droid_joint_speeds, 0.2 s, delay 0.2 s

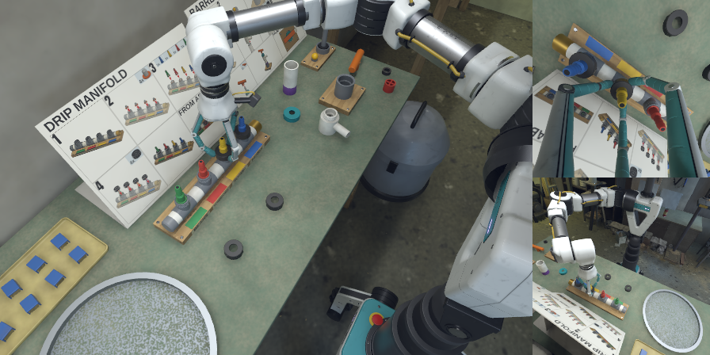R joints 100 26 -97 75 -85 86 134, 624 -59 75, 0 0 -100, -7 100 0, 37, tips 0 -24 199, 24 8 199, -19 16 199. Torso joints 279. Base. Camera 223 403 827, 29 -49 -82, -85 -52 1

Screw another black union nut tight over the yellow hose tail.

[0.00, 0.00, 0.00, 0.00, 0.00, 0.00, 0.00, 0.88, 0.005, 0.001, 0.000, 0.000, 0.000, 0.000, 0.000, 0.000, 0.000, 0.000, 0.000, 0.000, 0.00]
